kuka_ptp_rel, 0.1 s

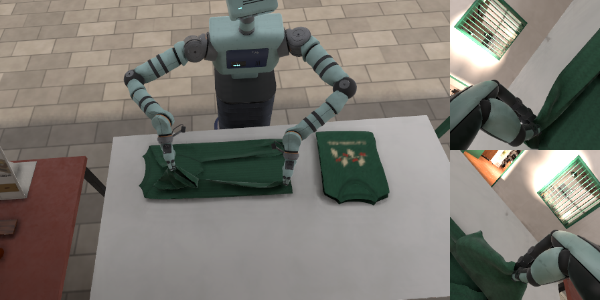R joints 37 76 -27 110 62 -60 59, 574 -347 139, 27 0 -96, 96 8 27, 0, tips 12 32 106, 18 41 105, 6 41 106. L joints 87 51 -95 94 38 -54 104, 637 131 58, 30 0 -95, -94 19 -29, 0, tips 14 -25 104, 18 -37 104, 6 -37 105. Torso joints 215. Base. Camera 1158 -110 1284, -50 -1 -87, 4 100 -4

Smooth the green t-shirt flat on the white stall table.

R: PTP_REL {A1 -3.05, A2 0.51, A3 0.92, A4 1.72, A5 -2.69, A6 1.73, A7 1.04}
L: PTP_REL {A1 -0.88, A2 0.58, A3 0.06, A4 0.79, A5 -2.99, A6 1.38, A7 -0.70}
